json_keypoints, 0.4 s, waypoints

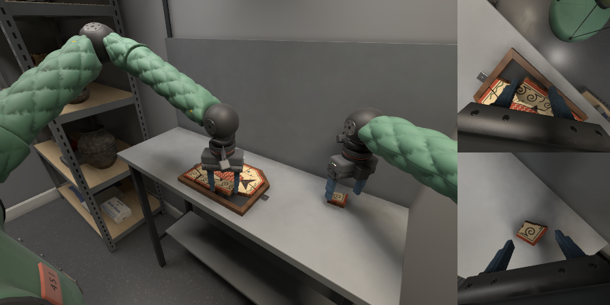R 762 -325 860, 0 0 -100, 78 -63 0, 83. L 564 -44 871, 0 0 -100, -50 86 0, 60. Base. Camera 187 -370 1286, 67 54 -51, 62 -78 -2
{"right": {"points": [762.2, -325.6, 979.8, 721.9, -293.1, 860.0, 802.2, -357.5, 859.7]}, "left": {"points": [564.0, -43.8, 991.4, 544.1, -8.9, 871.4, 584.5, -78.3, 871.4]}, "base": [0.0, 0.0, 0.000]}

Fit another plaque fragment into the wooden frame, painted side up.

{"right": {"points": [761.2, -322.7, 981.1, 720.8, -289.8, 861.2, 801.7, -354.9, 861.1]}, "left": {"points": [564.1, -40.3, 991.1, 546.7, -9.5, 871.1, 582.2, -70.7, 871.1]}, "base": [0.1, 0.1, 0.001]}
